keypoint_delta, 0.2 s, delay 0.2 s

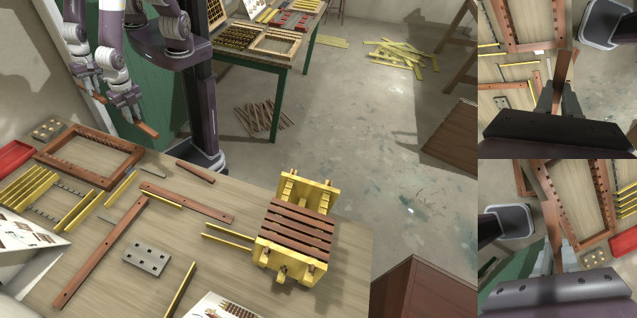R -596 595 893, -7 99 -11, -63 -13 -77, 20. L -376 585 712, 1 100 0, 64 0 77, 20. Base. Camera 845, 1 75 66, 100 -2 0

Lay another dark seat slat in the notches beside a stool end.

R500500500486497484512502516 L499500500488500485514499515 B395490513
